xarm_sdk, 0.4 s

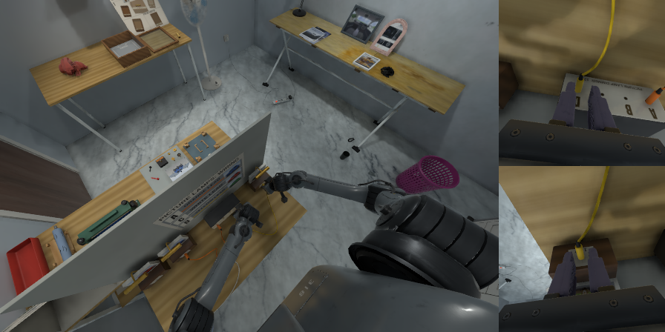R 374 -313 82, 34 1 -94, -5 100 0, 22. L 367 -113 83, 34 1 -94, -4 100 0, 22. Base. Camera 207 -40 979, 33 -28 -90, -65 -76 0
right.set_servo_cartesian([374.0, -313.0, 82.4, -179.8, 19.9, -177.1])
right.set_gripper_position(198)
left.set_servo_cartesian([366.7, -112.5, 83.2, -179.9, 20.1, -177.7])
left.set_gripper_position(198)
base.move(0.0, 0.0, 0.0)

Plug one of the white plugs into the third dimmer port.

right.set_servo_cartesian([334.2, -230.4, 103.3, -180.0, 19.9, -159.2])
left.set_servo_cartesian([307.8, -37.6, 111.9, -180.0, 20.0, -169.9])
base.move(0.1, 0.1, 0.0)
